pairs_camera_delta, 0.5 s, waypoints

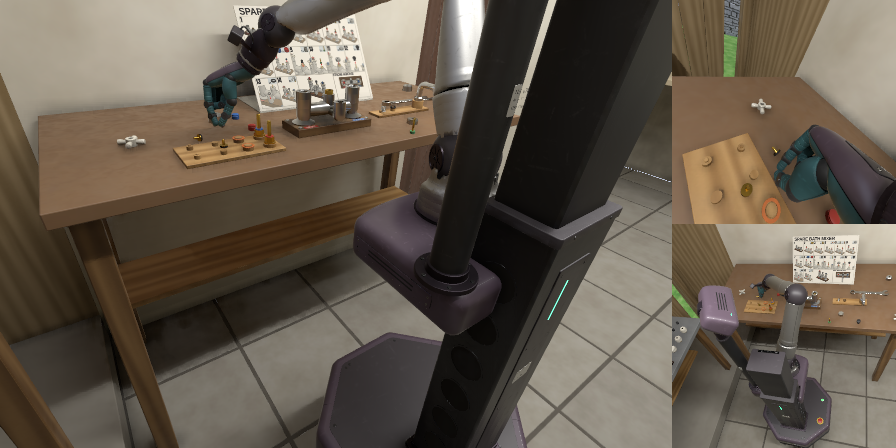R -265 -232 830, -16 93 32, -93 -25 25, 0, tips 16 39 123, 17 54 124, 6 44 67, -10 41 60, -21 41 54. Base. Camera 1151, 5 -84 -53

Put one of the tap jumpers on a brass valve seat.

position x=-8 y=-6 z=+11 rotation rx=-8.9 ry=-1.2 rz=+2.6 thumb thumb_x=+0 thumb_y=+4 thumb_z=+0 index index_x=+0 index_y=-6 index_z=+0 middle middle_x=+0 middle_y=+0 middle_z=+6 ring ring_x=+0 ring_y=-1 ring_z=+5 little little_x=+1 little_y=-1 little_z=+5 | base forward=+0 left=+0 turn_left=+0.0
